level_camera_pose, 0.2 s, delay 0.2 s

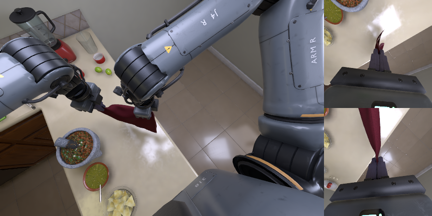R -58 462 158, 0 100 -1, 16 1 99, 7. L -261 462 183, 0 100 0, 16 0 99, 5. Base. Camera 839, 0 93 36, 100 0 0
R485615289500600499516501599007 L435616296500600500516500599005 B500500500

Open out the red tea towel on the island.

R480614299500600500485500599005 L430615289500600500486500599000
